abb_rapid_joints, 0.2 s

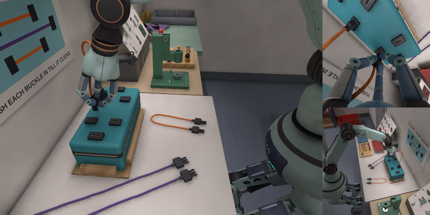R joints -5 21 90 -7 39 -97, 587 34 192, 34 -3 -94, -27 95 -13, 10, tips 0 -5 145, 14 10 150, -7 15 142. Torso joints 187. Base. Camera 374 465 499, 6 -79 -61, -100 -7 0
MoveAbsJ [-4.9,21.0,90.5,-7.0,38.5,-97.5], vmax, fine, tool0;
g_MoveTo 10.4;
Set_thumb [0.0,-5.2,144.8];
Set_index [14.3,10.3,150.0];
Set_middle [-7.3,15.2,142.1];
Set_torso [186.7];
Set_base [0.0,0.0,0.0];

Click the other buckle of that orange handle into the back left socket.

MoveAbsJ [-5.9,23.4,87.2,-7.5,38.9,-95.8], vmax, fine, tool0;
g_MoveTo 0.0;
Set_thumb [0.0,17.6,128.4];
Set_index [3.7,1.8,144.9];
Set_middle [2.1,-2.7,133.2];
Set_base [-0.1,0.0,0.0];
